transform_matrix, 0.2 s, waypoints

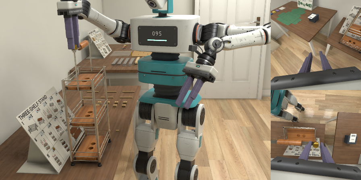R 555 -183 542, 2 0 -100, 97 25 2, 38. L 472 233 321, 57 -29 -77, -46 -89 0, 32. Base. Camera 1500 557 729, -85 -43 -31, -44 90 -4
right matrix: -0.248 0.969 0.015 0.555 0.969 0.248 0.003 -0.183 -0.001 0.016 -1.000 0.542; gripper: 0.038
left matrix: 0.681 -0.457 0.572 0.472 -0.349 -0.890 -0.295 0.233 0.644 0.001 -0.765 0.321; gripper: 0.032
base: 0.000 0.000 0.000

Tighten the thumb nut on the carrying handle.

right matrix: -0.831 0.555 0.015 0.555 0.555 0.831 0.011 -0.184 -0.006 0.018 -1.000 0.542
left matrix: 0.674 -0.470 0.569 0.472 -0.357 -0.882 -0.306 0.233 0.646 0.004 -0.763 0.321
